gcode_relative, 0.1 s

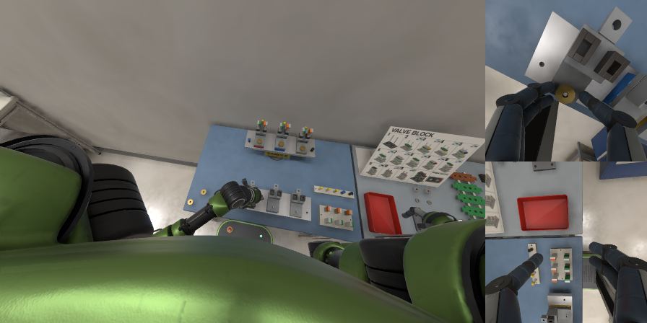R 239 -570 258, 7 -16 -98, -100 -6 -6, 69, tips 0 -44 146, 12 42 147, -12 42 147. L 256 7 100, 0 0 -100, 44 -90 0, 37, tips 0 28 146, 12 -26 146, -12 -26 147. Base. Camera 89 11 884, 43 8 -90, 19 -98 0

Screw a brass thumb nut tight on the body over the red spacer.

T1 G91 G1 X0.7 Y-0.2 Z-0.2 A0.0 B0.0 C0.0 S69.7
T2 G91 G1 X0.6 Y-0.2 Z-0.1 A0.0 B0.0 C0.0 S36.6
